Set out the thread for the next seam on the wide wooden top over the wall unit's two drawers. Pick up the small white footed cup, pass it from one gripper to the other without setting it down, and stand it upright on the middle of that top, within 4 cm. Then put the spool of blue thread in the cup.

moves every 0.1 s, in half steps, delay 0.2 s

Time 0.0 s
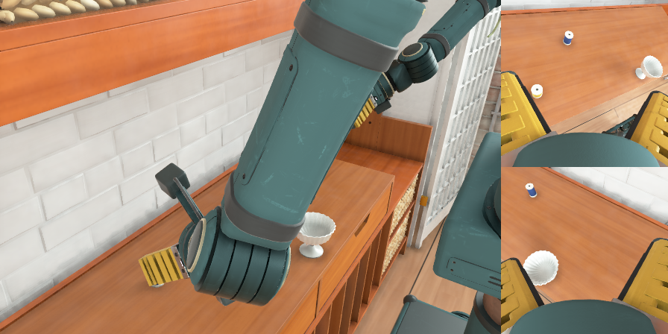C529 R552591489417556497488488599087e655517522 L487587361473556578587480544087e537484326

hold
R499504498497502499500 L501502506499500498500
R500508496496504497494 L505506518497498495493
R503520492490510494500 L509514543495494489500
R503532485483516489493 L514522571494490483493
R503542480478520484500 L518528592492488480500
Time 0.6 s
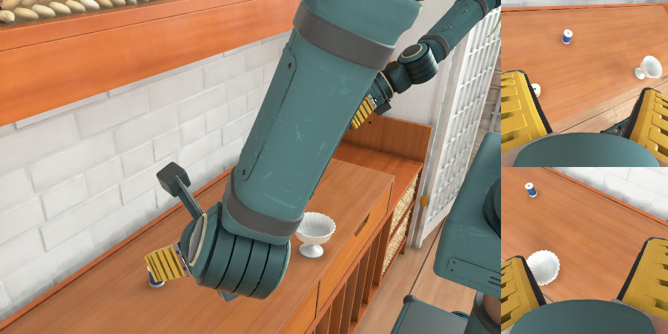C529 R552592488418557497490490599081e655518523 L487588363474558577586478546081e537484326

R501546479476520483494 L519532598490488476493
R502546479476520483500 L520532595488488477500
R503544480476522483493 L523530596488488477493
R503544480476522483500 L521530597488486477500
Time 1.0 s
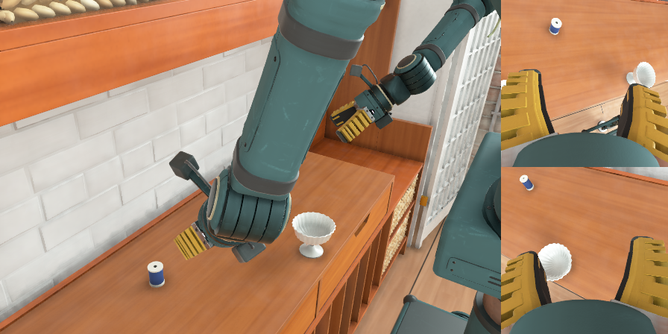C529 R552601484424565499504507600071e649522525 L491595382477566571578468554069e533484332

R502546479476522483494 L521532597490486476493
R504546478476522483500 L522532599490488476500
R502544479476522483493 L521530597488488477492
R502546479476522483500 L520530600488488477500
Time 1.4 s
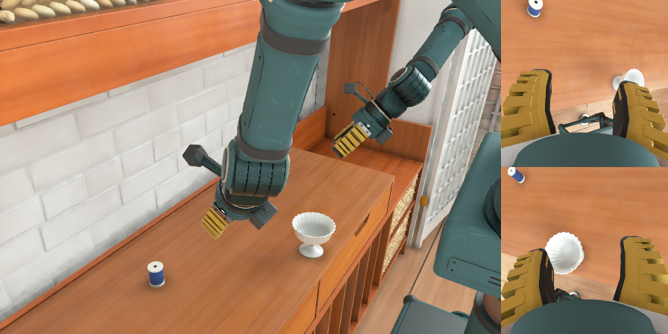C529 R553611479432573498522523595060e643530526 L495601403483575564566460564057e527487343

R502546479476522483493 L520530600490486476493
R502546479476522483500 L518530596490486476500
R502544479476520483493 L520530595490488476491
R504546478476520483500 L520530595488488477500
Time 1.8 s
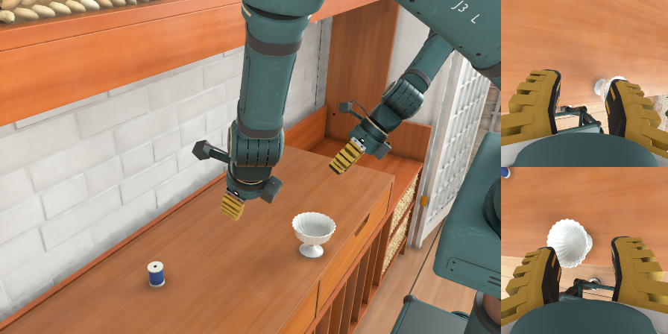C529 R554619475440579495538534586049e637539527 L499607421491582557554456572045e520493356

R502546479476522483492 L517528590489488479500
R502544479476522483500 L516522575494490483500
R503542480478520484500 L510514546496494488500
R503532485483516489500 L504506521
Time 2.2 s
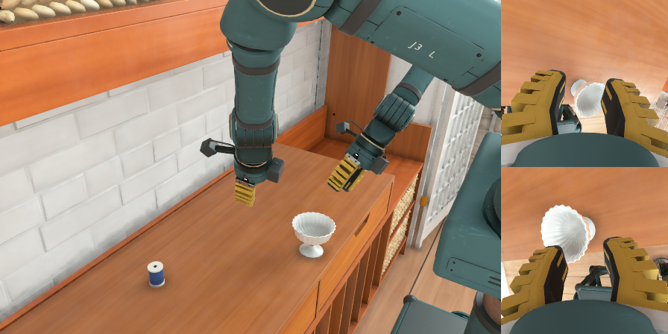C529 R554630470449585488557544569037e634547527 L504614444501587549538454580038e512506364

R503522489487510493500
R502512495493506495500 L501500502500500500500
hold
hold
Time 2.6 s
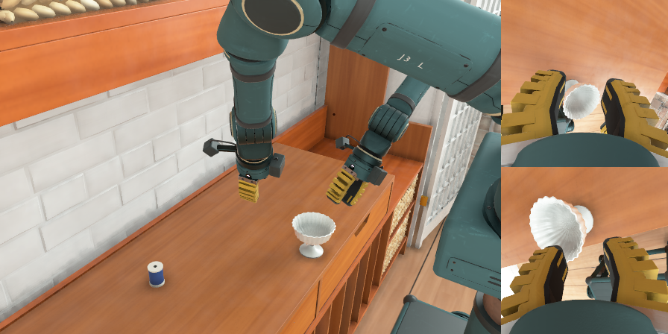C529 R555637467455587483567546557037e632554527 L505616448504588548535454582038e510511368

L499500498
hold
R497506499
R492514497
R483528493
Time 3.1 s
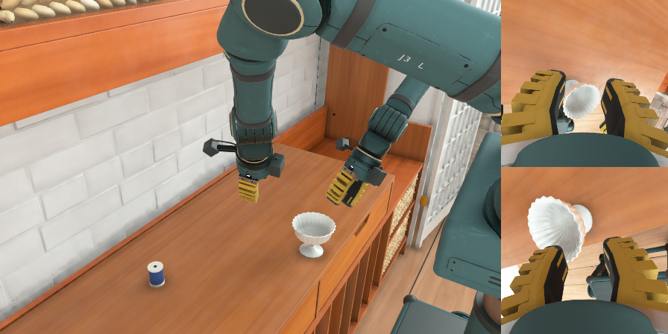C529 R555637467455588483568546557037e631554527 L505616448504588548535454582038e510511367

R474542489
R472546490501500502500
R475544490
R481534494
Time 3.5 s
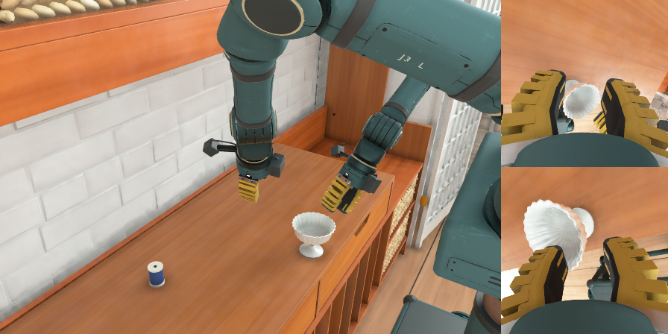C529 R551642466455588483568546557037e628560525 L505616448504588548535454582038e510511367

R489520497
R495510498
hold
hold
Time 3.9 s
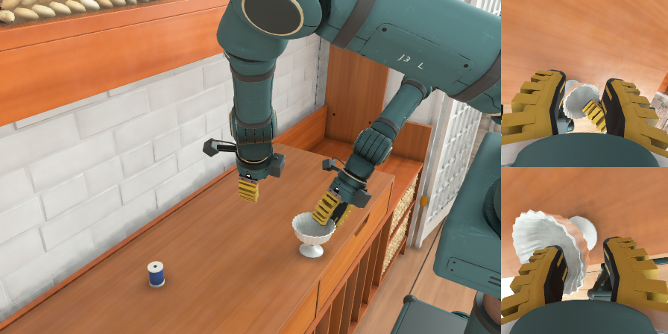C529 R547650464455587483568546557037e624567523 L505616448504588548535454582038e510511367

R502500499500500500462
hold
R500500500
hold
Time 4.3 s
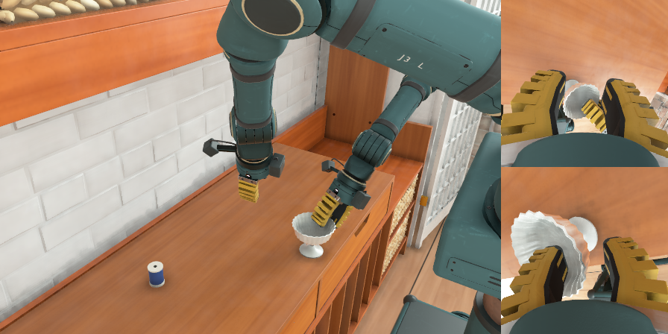C529 R547650464455587483568546557037e624567523 L505616448504588548535454582038e510511367

hold
hold
hold
hold
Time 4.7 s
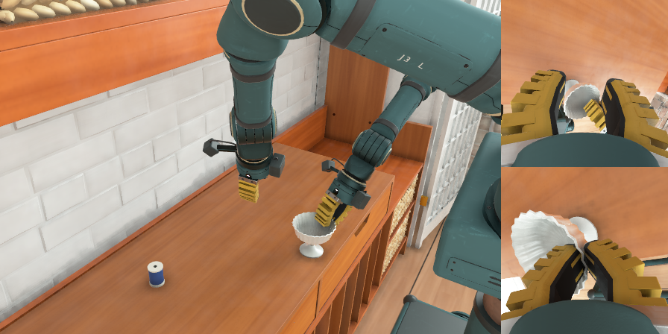C529 R547650464455587483568546557002e624567523 L505616448504588548535454582038e510511367

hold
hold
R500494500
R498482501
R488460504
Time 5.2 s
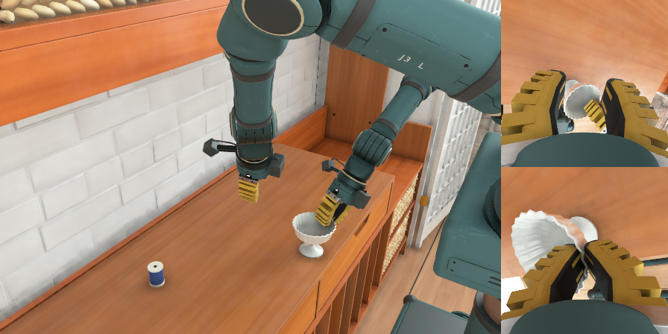C529 R547650464455587483568546557001e624567523 L505616448504588548535454582038e510511367

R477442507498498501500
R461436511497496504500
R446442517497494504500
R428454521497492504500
